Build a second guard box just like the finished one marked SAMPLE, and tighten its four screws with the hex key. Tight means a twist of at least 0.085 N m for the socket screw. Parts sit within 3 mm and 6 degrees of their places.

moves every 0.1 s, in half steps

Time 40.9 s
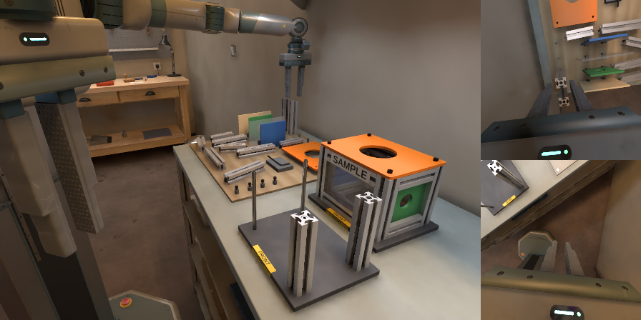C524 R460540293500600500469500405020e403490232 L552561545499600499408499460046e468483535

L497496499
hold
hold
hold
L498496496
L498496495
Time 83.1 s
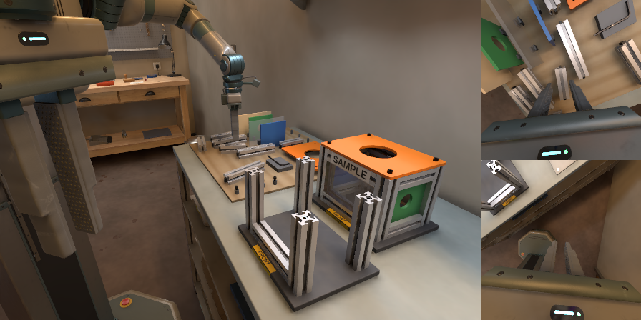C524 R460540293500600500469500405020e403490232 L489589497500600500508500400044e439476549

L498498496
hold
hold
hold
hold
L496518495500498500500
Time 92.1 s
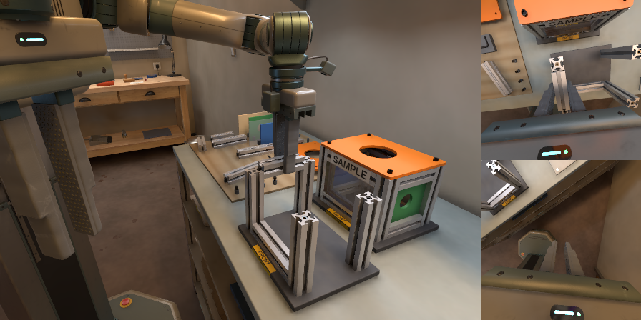C524 R460540293500600500469500405020e403490232 L519567381501600500540500408029e510499466

hold
L496522502
L496548502
L498576501
L502588499
L502596499
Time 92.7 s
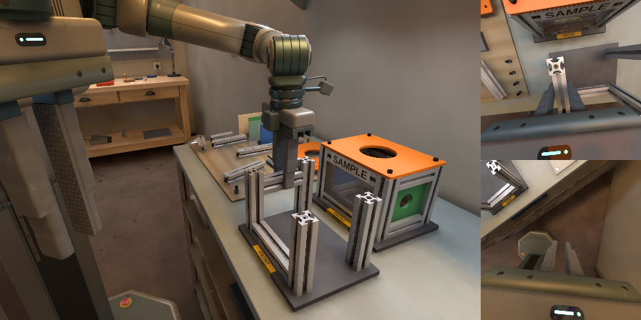C524 R460540293500600500469500405020e403490232 L519578381500600500540500408029e508505465

L502598499
L500592500
L500582500
L499562503e491528491
L499542503
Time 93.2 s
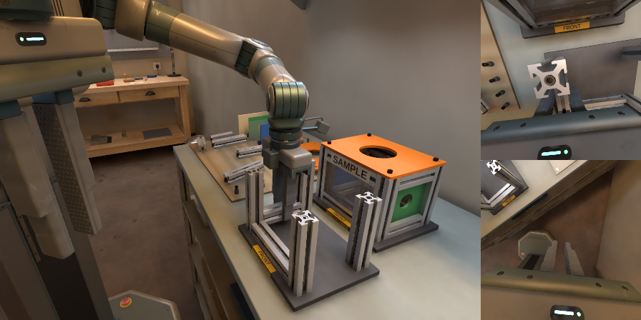C524 R460540293500600500469500405020e403490232 L520597381500600500540500408029e505515463

L499520503
L499506503
hold
L499500503500500500500
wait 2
L499500503500500500515
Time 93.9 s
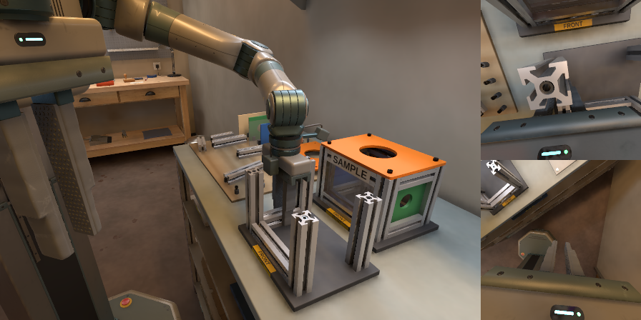C524 R460540293500600500469500405020e403490232 L520601381500600500540500408029e505516463

L497494503
L496470502
L496440502
L495408509
L490394522
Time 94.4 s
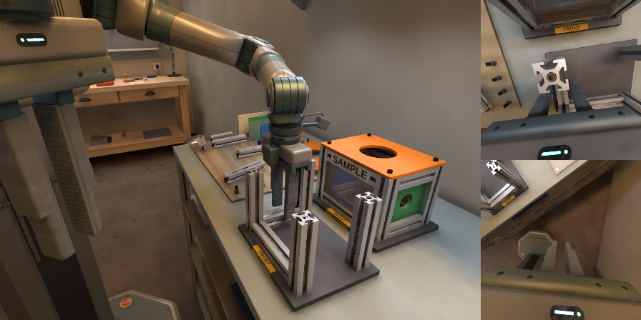C524 R460540293500600500469500405020e403490232 L520595381500600500540500408044e506512464

L481410559
L469442597
L463472627501498502500e473474620
L458488635e461480627
L458494635501496502500e454478626
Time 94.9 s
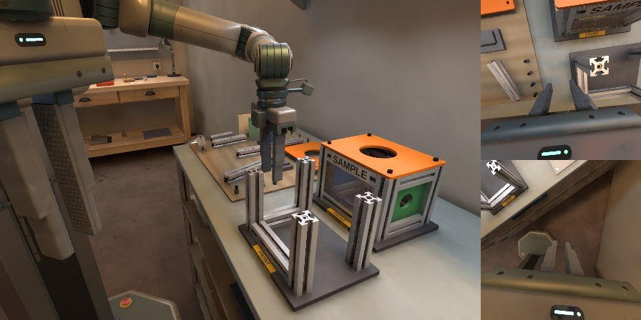C524 R460540293500600500469500405020e403490232 L514580401501600499541499409044e503504485

L460496634
L462498634
L464500635501498502500
L462502635
L458502635500496500500
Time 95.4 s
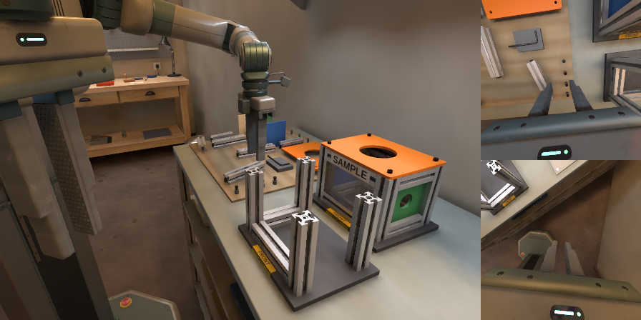C524 R460540293500600500469500405020e403490232 L506579428500600500542500409044e488499513

L458500635
L458498635
L458498635501498502500
L457502633
L460504630501496502500
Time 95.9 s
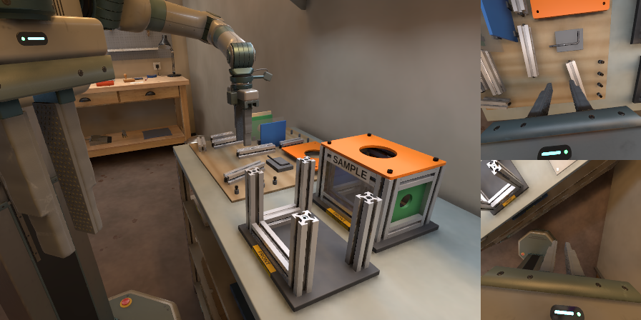C524 R460540293500600500469500405020e403490232 L496580461500600499544499410044e464490537

L462506629
L462508629
L462508629502498499500
L458510631502496499500
L458512631e401446534
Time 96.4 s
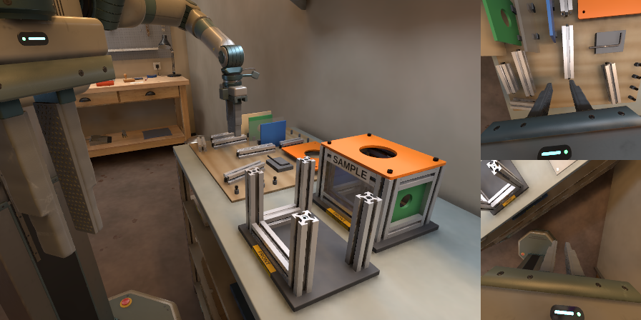C524 R460540293500600500469500405020e403490232 L488582489500600500546500411044e440476549

L456514632
L456514632500498500500
L458516631
L463516627500498500500
L469518606
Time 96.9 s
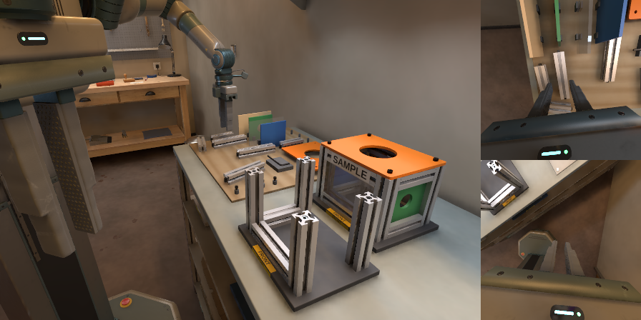C524 R460540293500600500469500405020e403490232 L479586519500600499547499412044e422466553

L473520580
L483514545
L489506520
hold
hold
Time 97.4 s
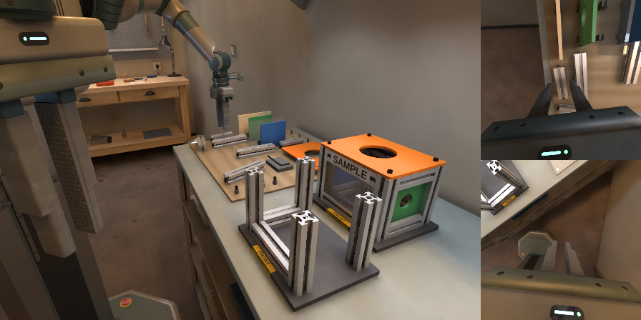C524 R460540293500600500469500405020e403490232 L476589529500600499548500412044e418463553

hold
hold
hold
L498498496
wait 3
L497518499
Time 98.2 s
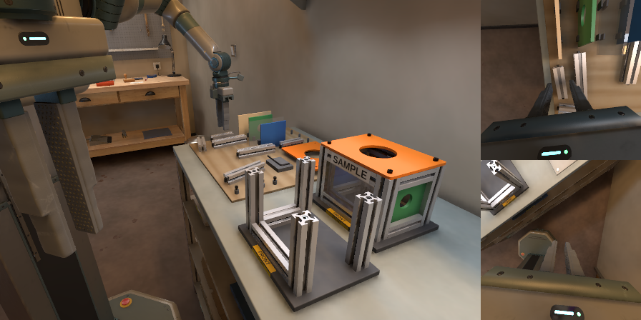C524 R460540293500600500469500405020e403490232 L476589529500600500548500412044e418463553

L498538501502498499500
L498554501
L498556501
L498544501
L497530499
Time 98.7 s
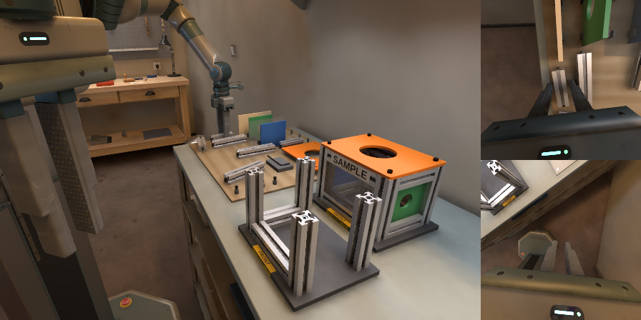C524 R460540293500600500469500405020e403490232 L476600529500600500548500412044e425468552

hold
L497504499
hold
L497498499500500500474
hold
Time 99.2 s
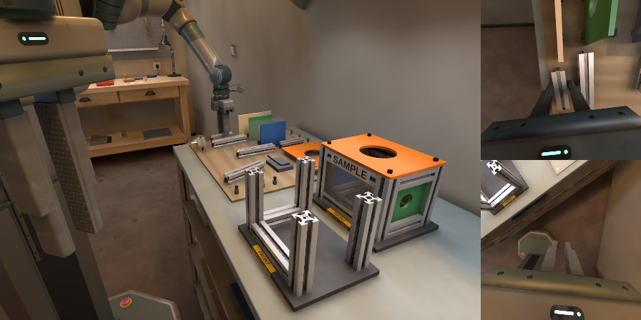C524 R460540293500600500469500405020e403490232 L476602529500600500548500413029e426469552

hold
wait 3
L501474493
L503450483e469488505
L511426456
L516418429
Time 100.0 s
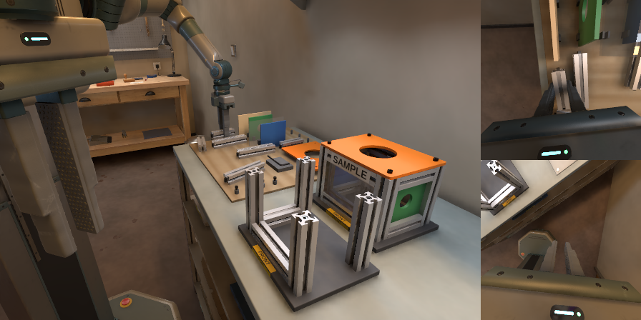C524 R460540293500600500469500405020e403490232 L477595526500600500549500413029e422467553

L523420406500502500500
L529430395
L532442387498502501500
L535450383498502501500
L534454381
